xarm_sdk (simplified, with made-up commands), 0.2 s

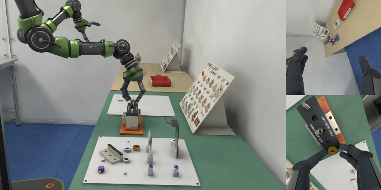R 582 -219 918, -2 0 -100, -79 62 1, 30, tips 0 -24 145, 12 23 146, -12 23 146. L 469 491 1170, 71 50 -50, -41 -28 -87, 126, tips 0 75 145, 12 -74 147, -12 -74 147. Base. Camera 297 -1366 1282, 27 92 -28, 96 -27 4
right.set_servo_cartesian([581.8, -218.7, 917.6, 179.4, -0.6, -128.3])
right.set_gripper_position(203)
right.move_thumb(0.0, -24.4, 145.0)
right.move_index(11.5, 22.8, 146.2)
right.move_middle(-11.5, 22.8, 146.3)
left.set_servo_cartesian([468.6, 490.5, 1169.5, -119.7, 0.1, -55.1])
left.set_gripper_position(850)
left.move_thumb(0.0, 75.2, 145.4)
left.move_index(11.5, -74.1, 146.5)
left.move_middle(-11.5, -74.1, 146.5)
base.move(0.0, 0.0, 0.0)

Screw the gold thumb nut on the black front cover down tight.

right.set_servo_cartesian([582.6, -220.5, 915.5, 179.8, -0.1, -104.6])
right.set_gripper_position(204)
right.move_thumb(0.0, -24.5, 144.9)
right.move_index(11.5, 22.9, 146.1)
right.move_middle(-11.5, 22.9, 146.3)
left.set_servo_cartesian([468.7, 490.7, 1169.4, -119.7, 0.1, -55.1])
base.move(0.1, 0.0, 0.0)
